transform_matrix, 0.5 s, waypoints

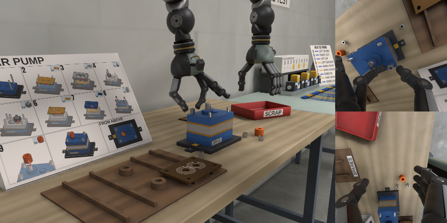R 414 -235 143, 0 0 -100, -100 1 0, 103, tips 0 -61 145, 23 59 147, 0 59 147, -23 59 147. L 479 54 121, -10 -9 -99, 52 85 -13, 21, tips 0 20 145, 23 -103 129, 0 -19 146, -23 -103 129. Base. Camera -32 737 287, 65 -73 -21, -75 -66 -1
right matrix: -0.011 -1.000 -0.001 0.414 -1.000 0.011 0.004 -0.235 -0.004 0.001 -1.000 0.143; gripper: 0.103; thumb: 0.000 -0.061 0.145; index: 0.023 0.059 0.147; middle: 0.000 0.059 0.147; ring: -0.023 0.059 0.147
left matrix: -0.850 0.517 -0.101 0.479 0.525 0.846 -0.093 0.054 0.038 -0.133 -0.990 0.121; gripper: 0.021; thumb: 0.000 0.020 0.145; index: 0.023 -0.103 0.129; middle: 0.000 -0.019 0.146; ring: -0.023 -0.103 0.129
base: 0.000 0.000 0.000

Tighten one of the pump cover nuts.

right matrix: -0.011 -1.000 0.000 0.414 -1.000 0.011 0.003 -0.235 -0.003 0.000 -1.000 0.142; gripper: 0.104; thumb: 0.000 -0.062 0.145
left matrix: -0.837 -0.537 -0.103 0.477 -0.529 0.843 -0.096 0.054 0.139 -0.026 -0.990 0.115; gripper: 0.022; middle: 0.000 -0.018 0.146
